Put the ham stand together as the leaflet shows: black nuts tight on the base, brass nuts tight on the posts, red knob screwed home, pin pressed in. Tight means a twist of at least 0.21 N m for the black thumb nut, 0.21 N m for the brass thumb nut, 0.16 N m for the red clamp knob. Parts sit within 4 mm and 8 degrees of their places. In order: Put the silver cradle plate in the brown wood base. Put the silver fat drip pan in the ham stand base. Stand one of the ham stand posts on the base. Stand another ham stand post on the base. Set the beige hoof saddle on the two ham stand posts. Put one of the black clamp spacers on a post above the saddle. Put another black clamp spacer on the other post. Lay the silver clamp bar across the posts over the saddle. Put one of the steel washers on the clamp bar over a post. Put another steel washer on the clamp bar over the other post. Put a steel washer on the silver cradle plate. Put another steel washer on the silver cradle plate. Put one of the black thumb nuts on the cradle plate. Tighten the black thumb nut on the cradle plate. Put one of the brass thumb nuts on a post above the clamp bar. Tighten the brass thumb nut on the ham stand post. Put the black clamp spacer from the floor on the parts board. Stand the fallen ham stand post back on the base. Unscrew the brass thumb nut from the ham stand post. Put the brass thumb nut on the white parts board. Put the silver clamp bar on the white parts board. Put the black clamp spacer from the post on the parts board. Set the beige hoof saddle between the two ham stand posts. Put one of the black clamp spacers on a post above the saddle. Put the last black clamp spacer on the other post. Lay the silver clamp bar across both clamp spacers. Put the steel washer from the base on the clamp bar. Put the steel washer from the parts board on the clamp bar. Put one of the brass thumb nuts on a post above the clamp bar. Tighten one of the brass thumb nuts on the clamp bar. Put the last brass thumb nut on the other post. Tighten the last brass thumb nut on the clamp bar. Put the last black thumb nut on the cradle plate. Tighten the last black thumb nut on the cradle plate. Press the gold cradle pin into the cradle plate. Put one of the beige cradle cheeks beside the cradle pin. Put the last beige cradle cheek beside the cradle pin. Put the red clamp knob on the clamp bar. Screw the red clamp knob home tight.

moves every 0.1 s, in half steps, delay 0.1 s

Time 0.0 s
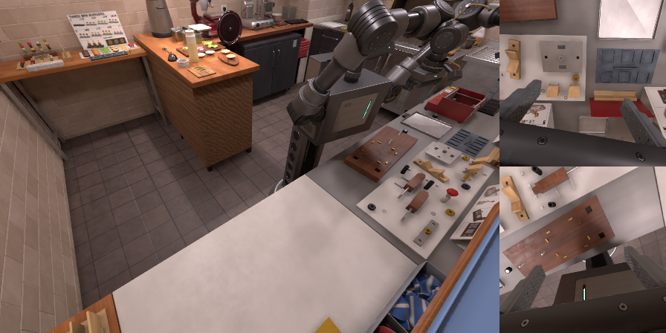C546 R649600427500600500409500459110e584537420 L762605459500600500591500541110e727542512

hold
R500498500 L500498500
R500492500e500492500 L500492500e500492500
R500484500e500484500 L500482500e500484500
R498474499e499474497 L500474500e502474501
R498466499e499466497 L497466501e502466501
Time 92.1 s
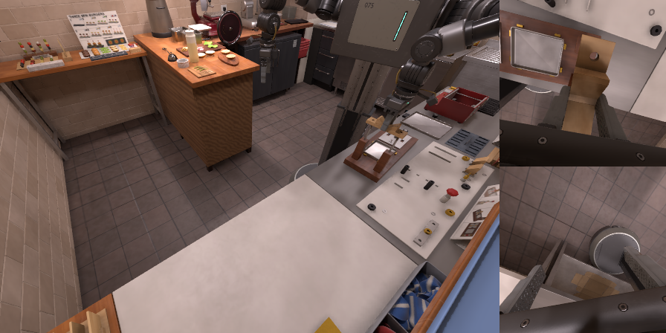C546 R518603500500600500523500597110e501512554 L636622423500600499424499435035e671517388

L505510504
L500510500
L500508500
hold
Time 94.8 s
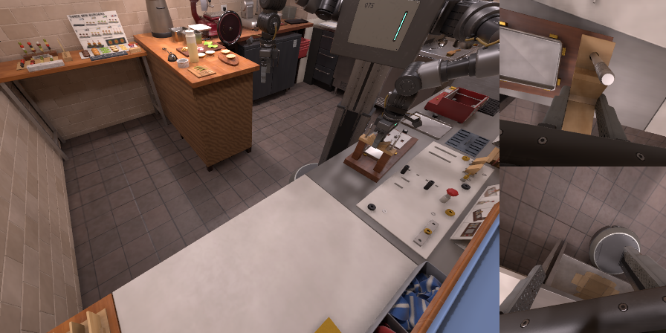C546 R518603500500600500523500597110e501512554 L637645424501600500424500435035e669541385

L500500500500500500515
hold
hold
hold
hold
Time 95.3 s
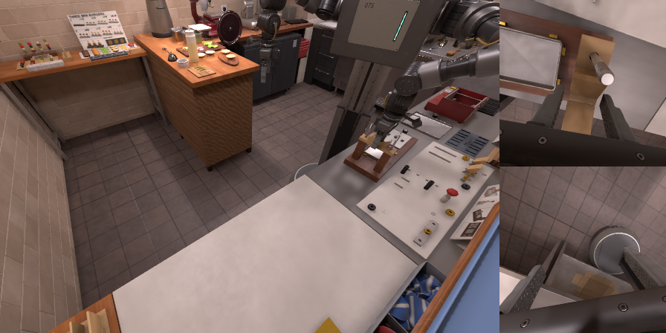C546 R518603500500600500523500597110e501512554 L637645424501600500424500435050e669541385

L500488500
L502472501
L501450498
L504434502500500500484
L522430509500502500500
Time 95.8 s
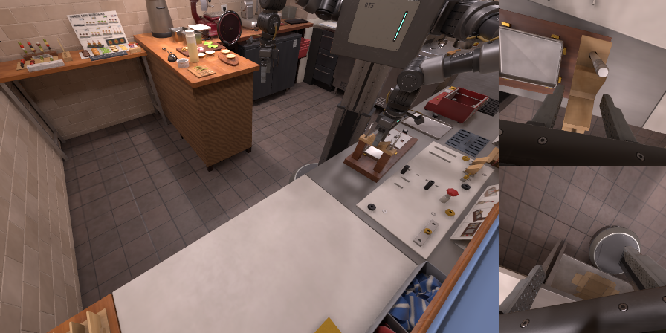C546 R518603500500600500523500597110e501512554 L637640424501600500424500435050e669537385

L550438521500506500500
L558462522500506500500
L546486515500506500500
L534504507501504498500
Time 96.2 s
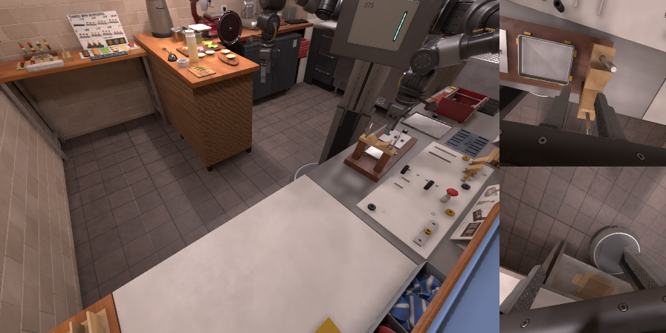C546 R518603500500600500523500597110e501512554 L644628427500600499422500437034e675528385

L527508503501504498500e515502495
L527508503501504498500
L525508508502506501500e509494499
L528512516503506499500e469448513
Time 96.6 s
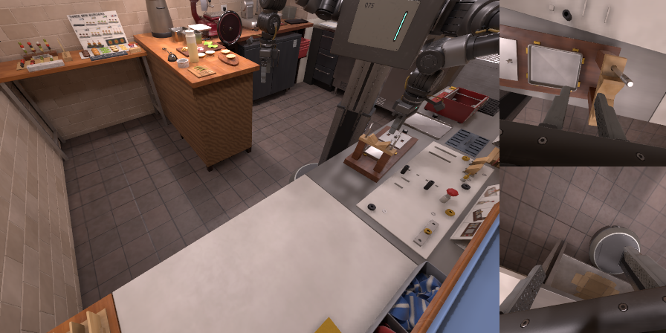C546 R518603500500600500523500597110e501512554 L650629428501600499420500439034e677528384

L536516502500504500500e451422525
L555532486498506499500e503472503
L573552480499508502500e586558475
L581574477502510501500e643614464
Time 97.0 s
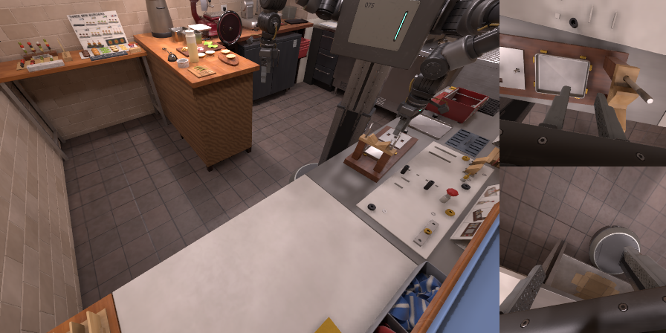C546 R518603500500600500523500597110e501512554 L657633428501600499418500443034e673520387

L577582465501510503500e665622477
L568586456499510502500e669618498
L557584456499510502500e654604520
L544580462498508499500e623588527
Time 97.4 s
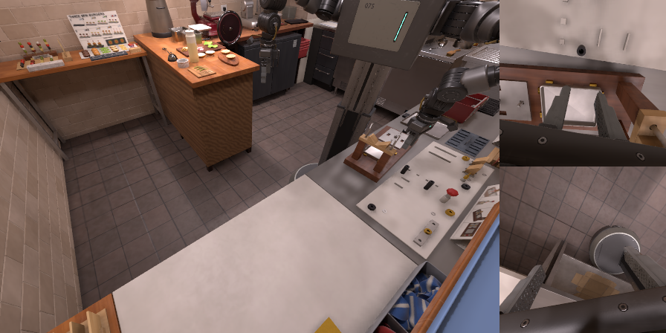C546 R519603499500600500523500597110e501512554 L672648422499600501414500448034e703542382

L531574467e590574528
L517558479e549556522
L506540490
L499520497499502502500
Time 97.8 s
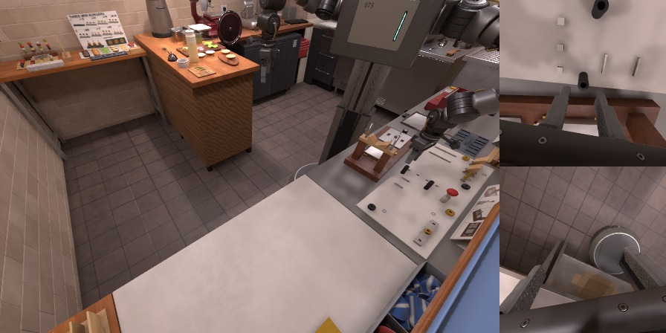C546 R518603500500600500523500597110e501512554 L679663416500600500413500451034e722557388

L498508499
hold
hold
L498510504
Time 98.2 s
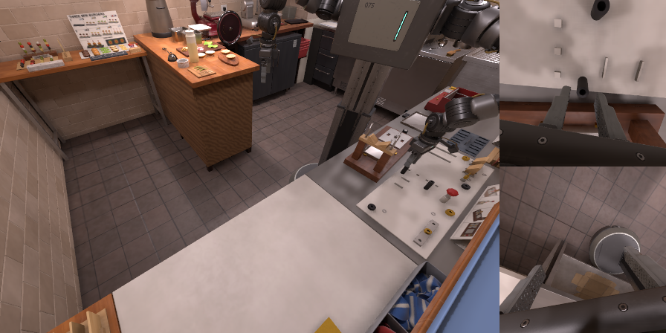C546 R518603500500600500523500597110e501512554 L679665415500600500412500452034e722559388

L498522504501498498500
L499530502
L498528499
L500526500
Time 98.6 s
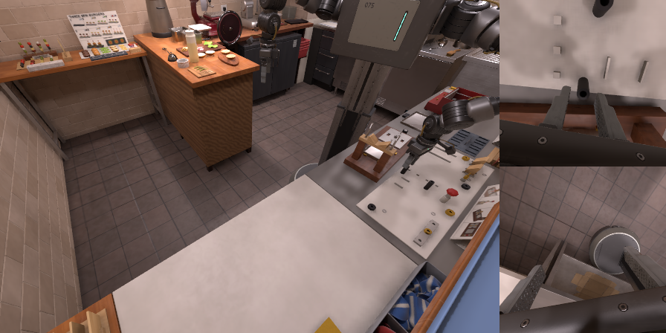C546 R518603500500600500523500597110e501512554 L679669416501600500413501451034e721562388

L499522502
L499514502
hold
hold
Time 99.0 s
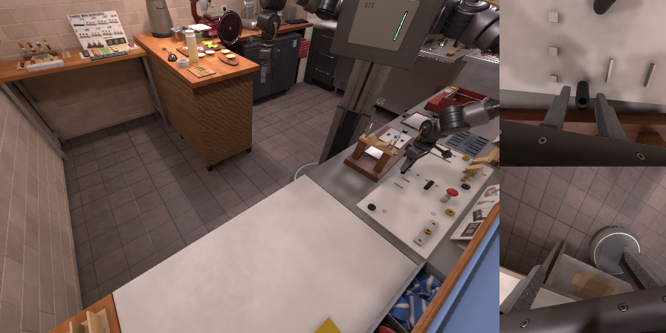C546 R518603500500600500523500597110e501512554 L679673416501600500413501451034e720565389

L500500500500500500466
hold
hold
hold
hold
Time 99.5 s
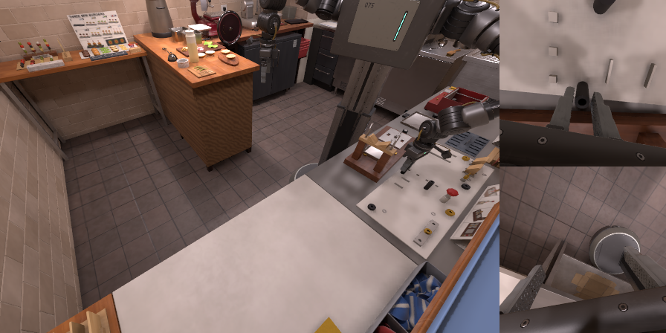C546 R518603500500600500523500597110e501512554 L679673416501600500413500451017e720565389

hold
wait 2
L502480501e514494502
L499460502e522486500
L487432505
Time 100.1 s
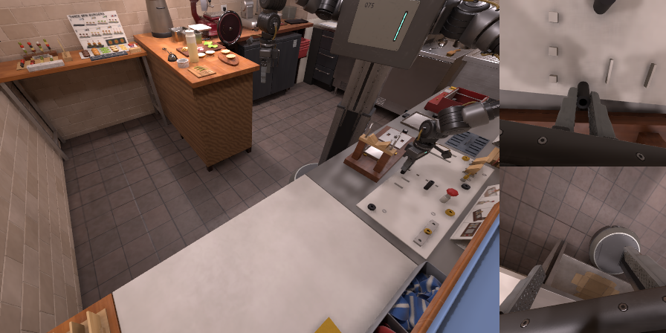C546 R518603500500600500523500597110e501512554 L679672416501600500413501451016e720564389

L471414512
L449400518
L438402524
L430402529e394436469
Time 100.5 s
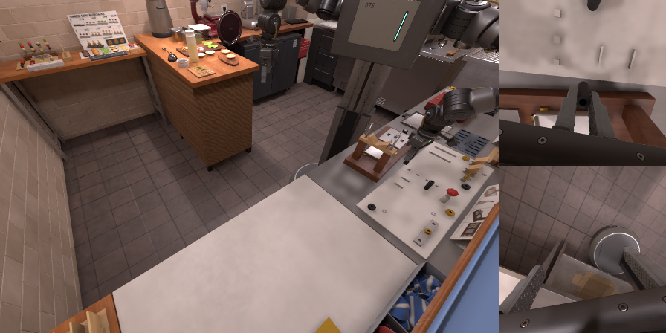C546 R519603500500600500523500597110e501512554 L674657418500600500413500451016e718558387

L429406531e383426475
L426408532e374418485
L422412533e377420499
L418418536e374412511
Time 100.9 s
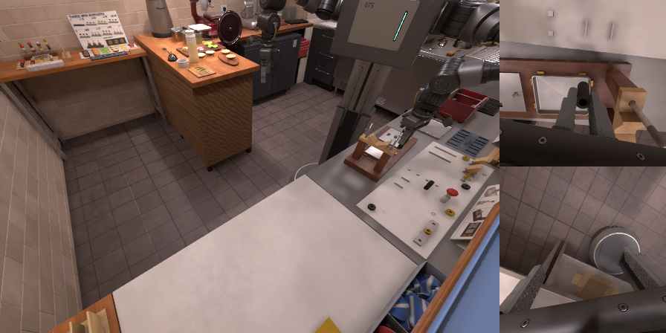C546 R518603500500600500523500597110e501512554 L660638424500600500413500451016e696544382

L416420537e381408522
L413424538e395412528
L411426537e410422534
L413438538e418436537
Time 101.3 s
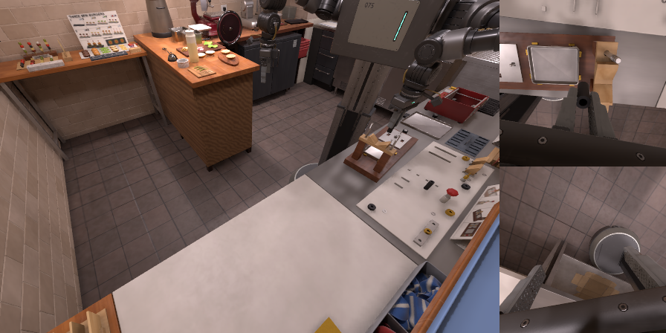C546 R518603500500600500523500597110e501512554 L644622430501600500413500451016e673527385

L418452536
L440484525
L466510514
L488518504
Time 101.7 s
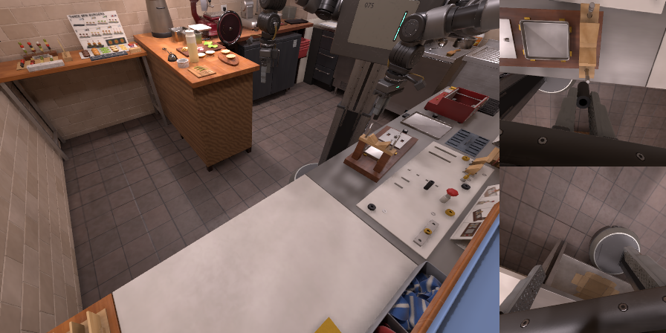C546 R518603500500600500523500597110e501512554 L628613437501600500413501451016e659518392

hold
hold
hold
hold
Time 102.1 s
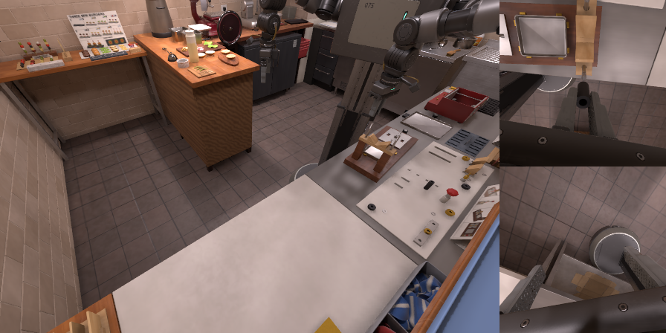C546 R518603500500600500523500597110e501512554 L627615437501600500413501451016e657520392

hold
L506504492
L511508483
L511512483
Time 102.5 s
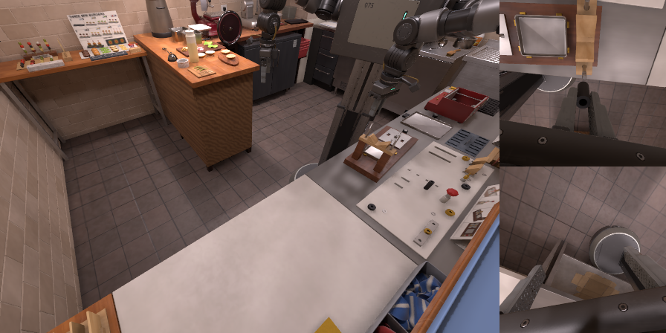C546 R518603500500600500523500597110e501512554 L627616437501600500413501451016e657520392

L506512492
L501510498
L499508502
L499506502
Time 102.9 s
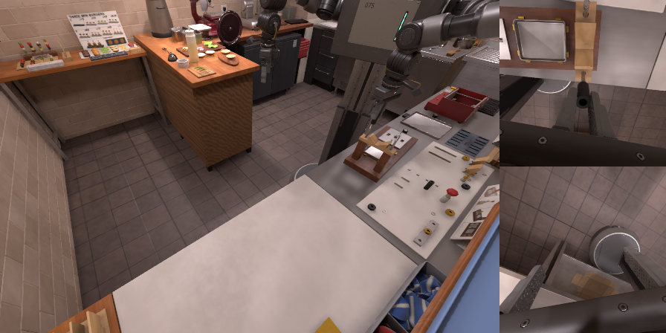C546 R519603500500600500523500597110e501512554 L628618435500600500413501451016e659522391

hold
hold
hold
hold
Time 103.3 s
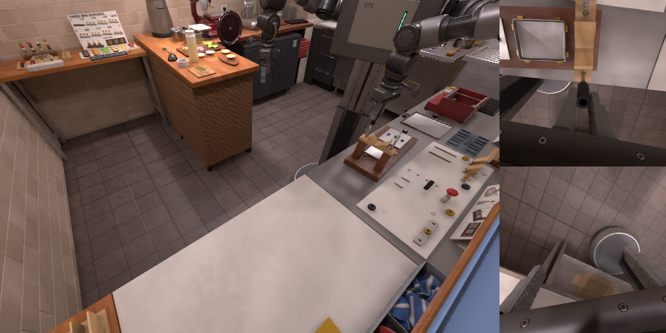C546 R518603500500600500523500597110e501512554 L628619435501600500413501451016e659523390

L500514500
L500530500
L500544500
L500548500500502500500
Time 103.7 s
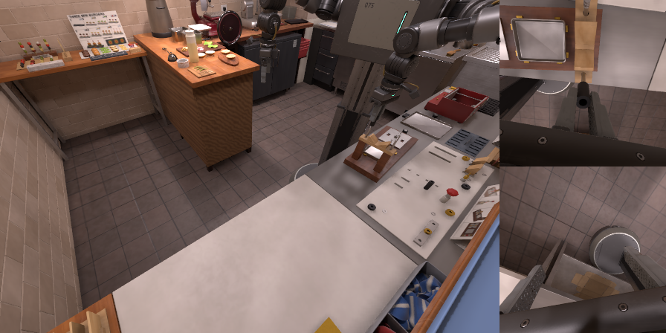C546 R518603500500600500523500597110e501512554 L628621435501600500413501451016e659526390

L501552498
L502550501
L500538500
L502528501e498522499
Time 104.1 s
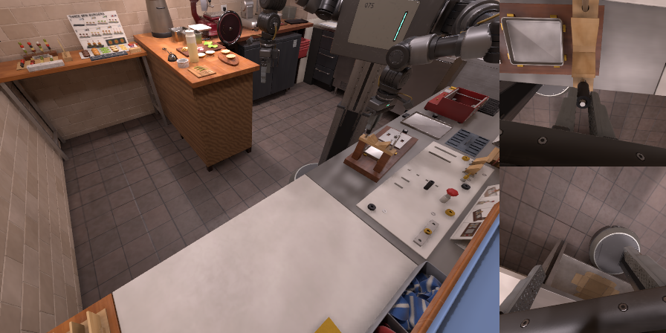C546 R518603500500600500523500597110e501512554 L628631435501600500412501452016e657535390

L500518500e501512498
L500512500502500501500e503508499
L500506500
hold
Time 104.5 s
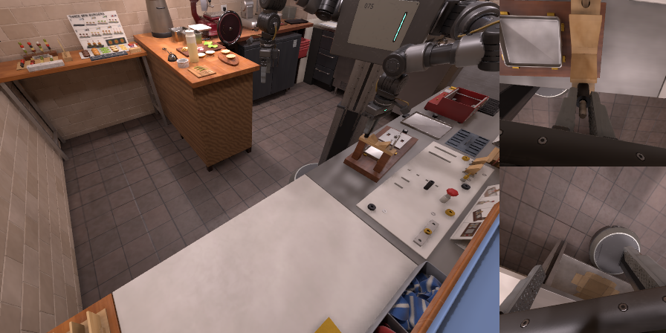C546 R518603500500600500523500597110e501512554 L628635435501600501412501452016e657538390

L502502501
hold
hold
L500500500500500500515
hold
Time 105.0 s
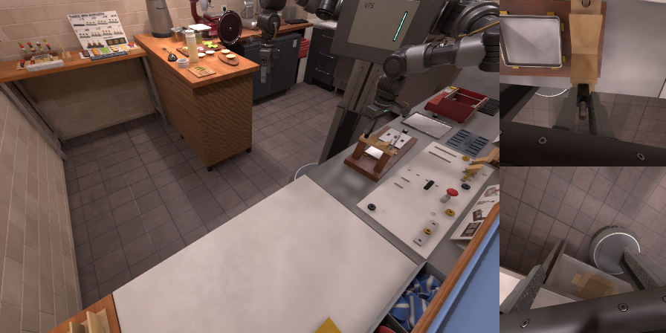C546 R518603500500600500523500597110e501512554 L628636435501600501412501452016e657539389

hold
hold
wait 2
L502490501
L502472501
